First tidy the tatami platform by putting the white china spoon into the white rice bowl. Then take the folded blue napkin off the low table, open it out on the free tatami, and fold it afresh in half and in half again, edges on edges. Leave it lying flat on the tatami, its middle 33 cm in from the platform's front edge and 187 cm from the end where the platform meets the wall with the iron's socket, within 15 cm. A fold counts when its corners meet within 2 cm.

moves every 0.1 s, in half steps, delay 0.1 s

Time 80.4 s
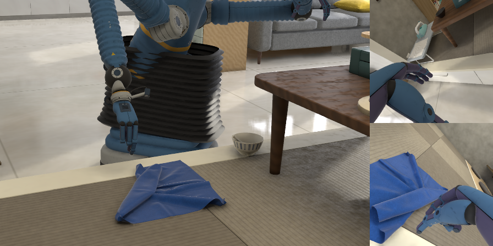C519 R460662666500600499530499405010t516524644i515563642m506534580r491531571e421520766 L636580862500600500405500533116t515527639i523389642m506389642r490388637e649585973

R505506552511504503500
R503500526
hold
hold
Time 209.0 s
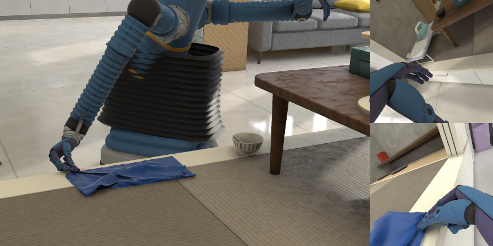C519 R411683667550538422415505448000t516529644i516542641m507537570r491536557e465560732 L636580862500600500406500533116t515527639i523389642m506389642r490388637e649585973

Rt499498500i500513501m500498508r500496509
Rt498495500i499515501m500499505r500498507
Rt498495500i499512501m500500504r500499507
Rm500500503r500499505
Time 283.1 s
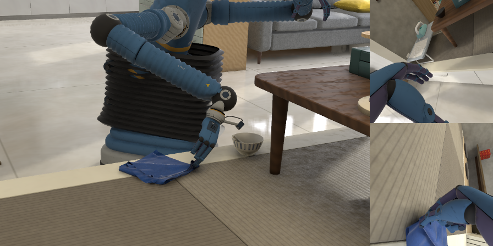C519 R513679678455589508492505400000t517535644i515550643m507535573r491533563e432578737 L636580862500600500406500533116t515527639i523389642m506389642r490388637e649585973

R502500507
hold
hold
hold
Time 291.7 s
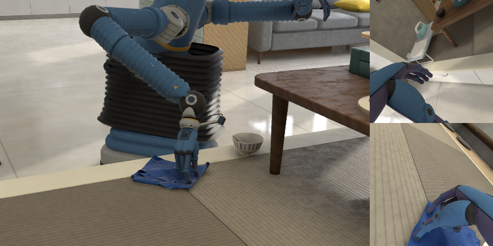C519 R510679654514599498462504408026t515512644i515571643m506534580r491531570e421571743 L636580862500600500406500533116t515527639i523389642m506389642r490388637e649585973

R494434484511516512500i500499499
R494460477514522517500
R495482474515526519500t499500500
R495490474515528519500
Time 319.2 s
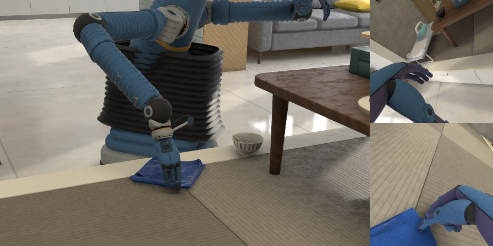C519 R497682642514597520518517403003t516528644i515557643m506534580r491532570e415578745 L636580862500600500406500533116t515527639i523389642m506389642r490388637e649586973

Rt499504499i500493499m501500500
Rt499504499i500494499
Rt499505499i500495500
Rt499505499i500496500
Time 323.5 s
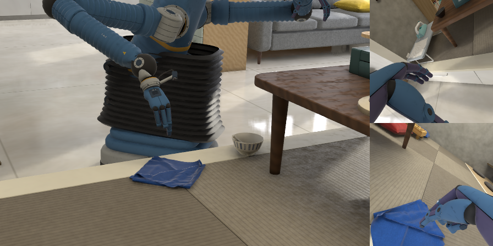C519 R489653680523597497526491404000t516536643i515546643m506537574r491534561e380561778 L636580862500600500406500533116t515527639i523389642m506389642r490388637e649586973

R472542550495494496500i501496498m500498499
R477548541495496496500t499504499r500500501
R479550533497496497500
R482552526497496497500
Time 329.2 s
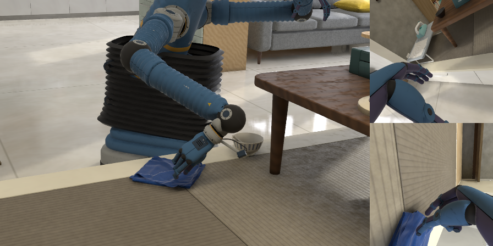C519 R502674644460581543431505428013t515520645i517564643m504534581r491531570e458599730 L636580862500600500406500533116t515527639i523389642m506389642r490388637e649586973

R516510522500484506500
R513508519499486504500i499500500
R507504511499490504500
R503500505
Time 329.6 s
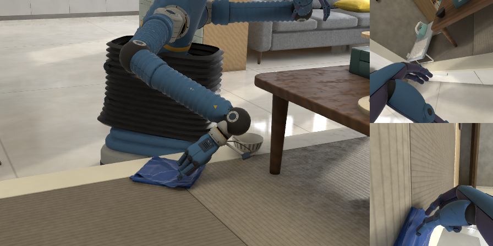C519 R504676647453579539438502421013t515520645i516564643m504534581r491531570e457599730 L636580862500600500406500533116t515527639i523389642m506389642r490388637e649586973

Ri499499500
R499494502
hold
hold
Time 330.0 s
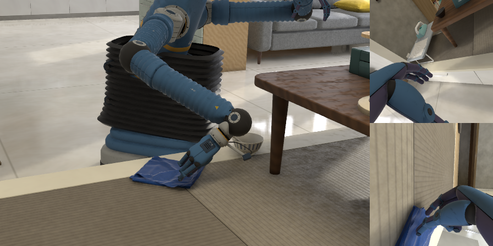C519 R505677648451579538440501420014t515520645i516564643m504534581r491531570e457599730 L636580862500600500406500533116t515527639i523389642m506389642r490388637e649586973

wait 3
R499496502
Ri500499500
hold
R500496500
hold
hold
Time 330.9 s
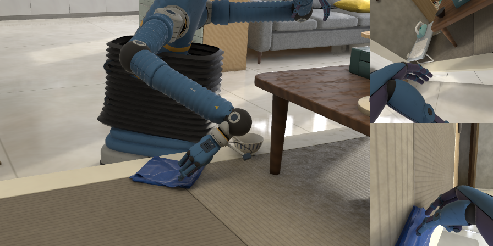C519 R505677648451579538440501420014t515520645i516564644m504534581r491531570e458599730 L636580862500600500406500533116t515527639i523389642m506389642r490388637e649586973

hold
R499498502
R499504502
R499512502501500498500
R499518502
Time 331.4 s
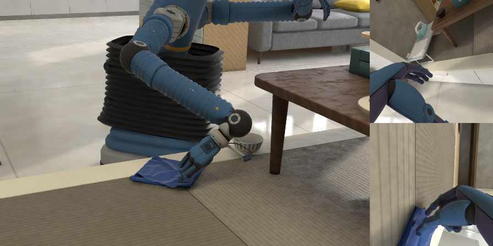C519 R505678648451579538440501420014t515520645i516564644m504534581r491531570e458599730 L636580862500600500406500533116t515527639i523389642m506389642r490388637e649586973

R499516502
R499508502i500498499
R499500502t500497500i500495498m501501500
Rt500502500i500491497m502500497r500501497
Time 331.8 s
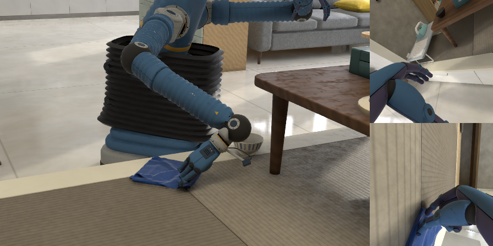C519 R505682648452579538440502420013t515520645i516564643m504534581r491531570e459600730 L636580862500600500406500533116t515527639i523389642m506389642r490388637e649586973

Rm502500496r500500496
Rm501500496r500500496
Rt500503500m501500496r500501496
Ri500498500m501500496r500501496
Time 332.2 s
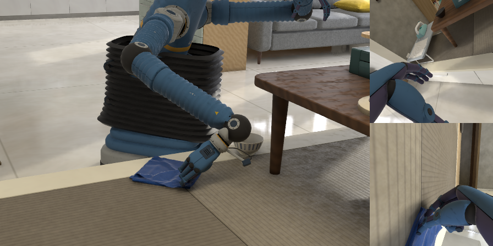C519 R505682648452579538440502420008t515522645i516556641m505534578r491532566e459600730 L636580862500600500406500533116t515527639i523389642m506389642r490388637e649586973

Rt500503500i500498500m501500496r500501497
Rt499503499i499497499m501500496r500501497
Ri499497499m501500496r500501497
Rt499504500i500497500m501500496r500501498
Rt499504500i500496500r500501499
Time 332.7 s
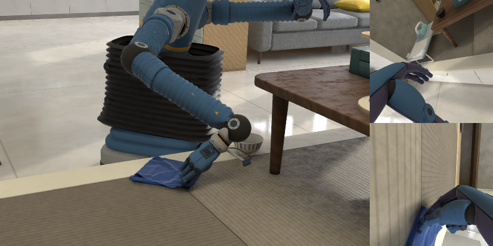C519 R505682648452579538440502420004t516525645i515553640m506535575r491534560e459600730 L636580862500600500406500533116t515527639i523389642m506389642r490388637e649586973

Rt499504500m500500496
Rt499504500i500497500
Rt499504500i500497500
Rt499504499i500497499m501500496
Rt499504499i500497499
Rt499505499i500497499m501500496
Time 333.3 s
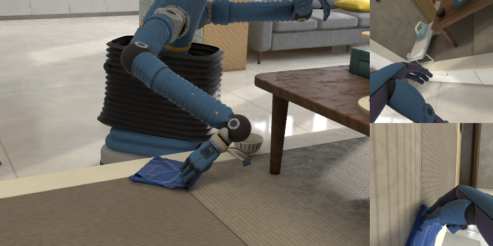C519 R505682648452579538440502420000t516529644i516548640m506535573r491534560e459600730 L636580862500600500406500533116t515527639i523389642m506389642r490388637e649586973

Rt498501500i499503502m500499507r500497511
Rt498503499i499500502
Rt498505500m500499507
Rt499505499i500496500
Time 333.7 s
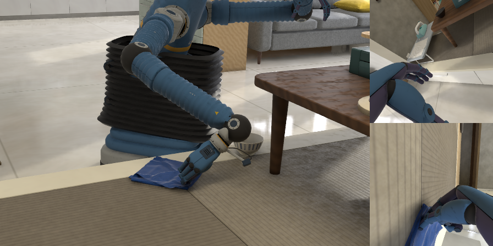C519 R505682648452579538440502420000t516531644i515549642m506535577r491531570e459600730 L636580862500600500406500533116t515527639i523389642m506389642r490388637e649586973

Rt498505499i500495500
hold
R499492502t499505499i501494500
R499486504499500498500
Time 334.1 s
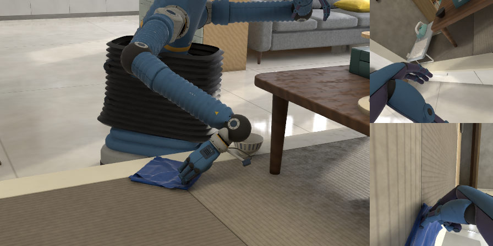C519 R505682648452579538440502420000t516534644i515546643m506535579r491531571e459600730 L636580862500600500406500533116t515527639i523389642m506389642r490388637e649586973

R496476507498502493500
R493464508495504490500t498505499
R493458508495504488500
R495458509495504488500
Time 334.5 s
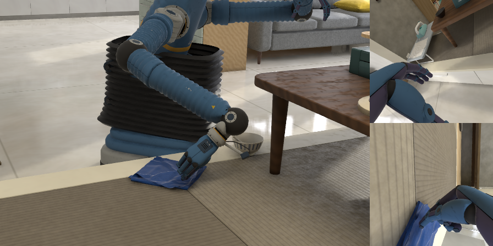C519 R504677649457582537438503421000t517534644i515546644m506535579r491531571e455598730 L636580862500600500406500533116t515527639i523389642m506389642r490388637e649586973

R495466509497504491500
R498476508498502493500t498501500i500498498
R499484504t498503500i500497497m500499501r500500499
Rt499506500i501494496m500499499r500500498
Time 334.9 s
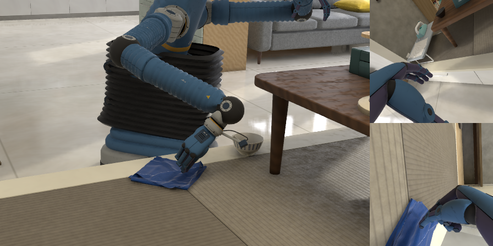C519 R504672650462586536437505422000t516533644i515546644m506535579r491531571e449595731 L636580862500600500406500533116t515527639i523389642m506389642r490388637e649586973

Rt499506499i501495497m500500496r500500496
Rr500500496
Rt499505499i501496498m500500496r500501497
Rt499503499i501497498m500500498r500501498
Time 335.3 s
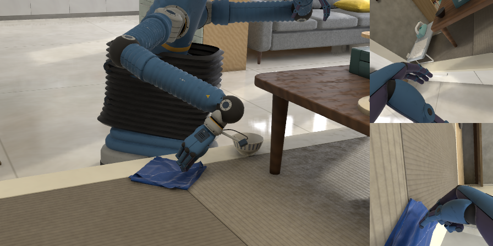C519 R504672650463585536437505422000t517534644i515546643m506536577r491532566e448595732 L636580862500600500406500533116t515527639i523389642m506389642r490388637e649586973

R498498499t499499500i500502499m500499500r500500501
R499502496501500502500t498492500i499509499m500499502r500499504
R499506489504498507500t498489500i499512500m500499504r500499505
R498510487507496511500
R498510485507496511500i500506501
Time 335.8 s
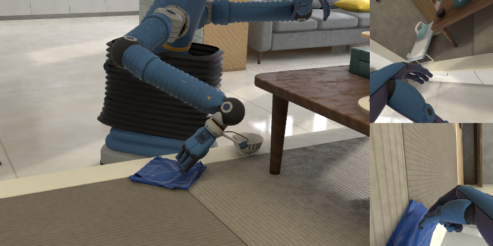C519 R504673649460584537438505422000t516530644i515554642m506535579r491531569e451596731 L636580862500600500406500533116t515527639i523389642m506389642r490388637e649586973

R500508487506496508500
R498504491505496506500t499496499
R497502495503498503500m500500502
hold
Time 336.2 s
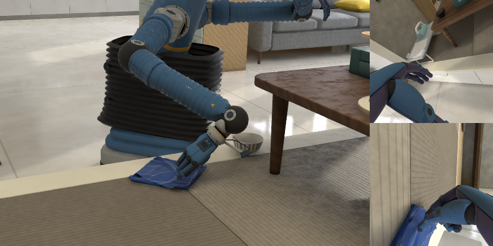C519 R503676646454579540439505421005t516527644i515560643m506534580r491531570e457599730 L636580862500600500406500533116t515527639i523389642m506389642r490388637e649586973

hold
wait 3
R499496502t499495499i500501500
R501498502t499493499i500502500
R501504504503500497500
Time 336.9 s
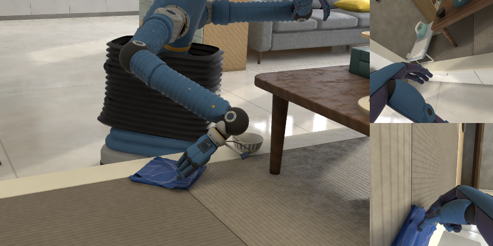C519 R503676646454579541440505420004t517528644i515560643m506534581r491531570e457599730 L636580862500600500406500533116t515527639i523389642m506389642r490388637e649586973

R501506504506500495500
R501504504505500497500
R501500504
R501498504501500498500
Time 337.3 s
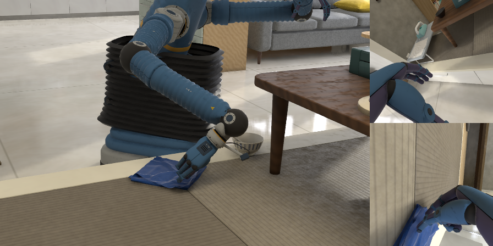C519 R504678646455578543440509421007t517525644i515562643m506534581r491531570e458600730 L636580862500600500406500533116t515527639i523389642m506389642r490388637e649586973

R499496502
hold
Rm499501501
Rt499495498
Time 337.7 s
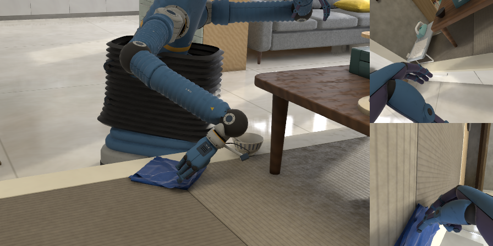C519 R504678646456579543440510421007t517525644i515562643m506534581r491531570e458600730 L636580862500600500406500533116t515527639i523389642m506389642r490388637e649586973

Rm500501501
Rm500501501
hold
Rt498493499
R499496502
R499500502t498494499
R499504502499500502500
R499510502497500503500
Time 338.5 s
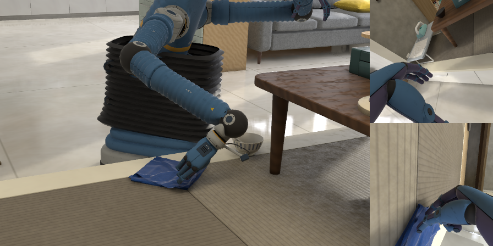C519 R504679646456579543440510421009t516525644i515562643m505534582r491531570e458600730 L636580862500600500406500533116t515527639i523389642m506389642r490388637e649586973

R499512504
R501508504
R499502502
R499498502m501500500
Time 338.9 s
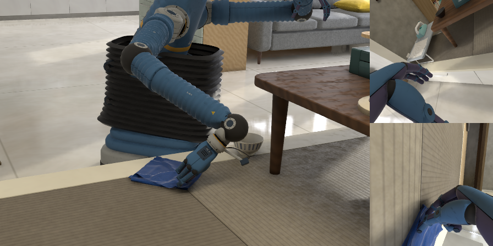C519 R504682647455579542440508421009t516525644i515562643m505534582r491531570e459601730 L636580862500600500406500533116t515527639i523389642m506389642r490388637e649586973

Rt499496500
Rt499497500i500499500
Ri500498499m500500499
hold
hold
Rt499499500
hold
hold
R499496502
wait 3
Rt499503500i500497501
Rt499505500i500496501
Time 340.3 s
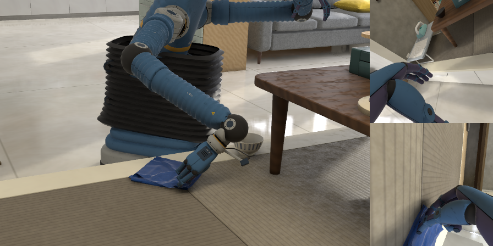C519 R504682647455579542440508421009t516523644i515560642m506534581r491531570e459601730 L636580862500600500406500533116t515527639i523389642m506389642r490388637e649586973

Ri500495500
Rt499505499i500493499
Ri500493499
Rt499505500i500494500
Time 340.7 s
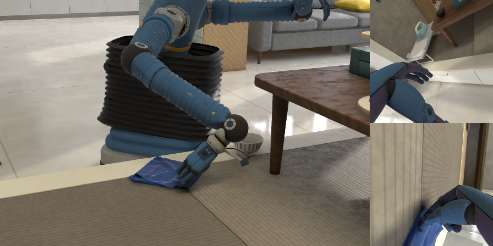C519 R504682647455579542440508421001t516528644i515554642m506534580r491531570e459601730 L636580862500600500406500533116t515527639i523389642m506389642r490388637e649586973

Rt499505500i500495500
Ri500495500
Rt499504499i500494499
Ri500494499
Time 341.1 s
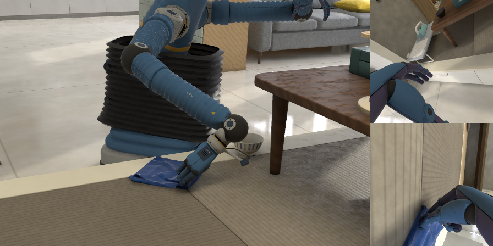C519 R504682647455579542440508421000t516532644i515548643m506535581r491531570e459601730 L636580862500600500406500533116t515527639i523389642m506389642r490388637e649586973

Rt499504499i500495500
Rt499505499i500495500
hold
hold
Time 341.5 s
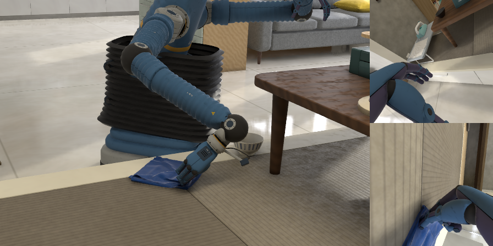C519 R504682647455579542440508421000t516533644i515545644m506535580r491531570e459601730 L636580862500600500406500533116t515527639i523389642m506389642r490388637e649586973

Rt499503500i501493497
Rt500508499i502489495m501499496r500501497
Rm501500496r500500496
Rm500500496r500500496
Rm500500496r500501496
Rm500500496r500501496
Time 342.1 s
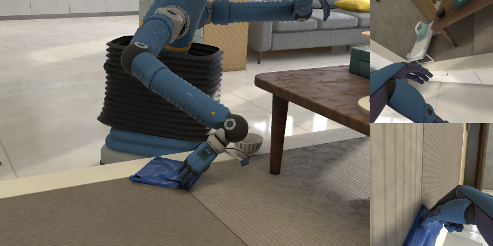C519 R504682647455579542440508421000t516533644i515543643m507536578r491531567e459601730 L636580862500600500406500533116t515527639i523389642m506389642r490388637e649586973

Rr500501497
R499496502498500499500m500500496r500501497
R499492502r500501497
R497484503496502499500r500501498
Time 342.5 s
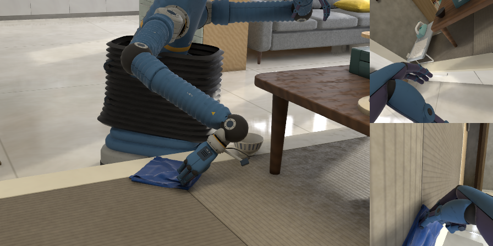C519 R504682647455579542440508421000t516533644i515544643m506536577r491533562e459601730 L636580862500600500406500533116t515527639i523389642m506389642r490388637e649586973

R496474505493502496500m500500496r500501499
R496464507492504491500
R495460509490504491500t499507500
R495462509490504491500m501500496
